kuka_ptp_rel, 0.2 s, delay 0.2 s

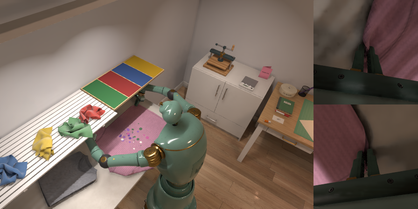R joints 96 28 -88 45 130 -84 -38, 699 -228 797, 10 36 -93, 97 -26 0, 8. L joints 80 41 -59 62 108 -91 -14, 676 311 797, 21 -31 -93, -82 -57 0, 9. Torso joints 200. Base. Camera -328 868 2302, 41 -58 -70, -76 -64 8

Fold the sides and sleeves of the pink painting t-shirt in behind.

R: PTP_REL {A1 -0.01, A2 0.23, A3 -0.01, A4 0.46, A5 -0.11, A6 0.17, A7 0.16}
R: GRIP(0.3)
L: PTP_REL {A1 -0.17, A2 0.26, A3 0.00, A4 0.60, A5 -0.06, A6 0.12, A7 0.29}
L: GRIP(1.4)
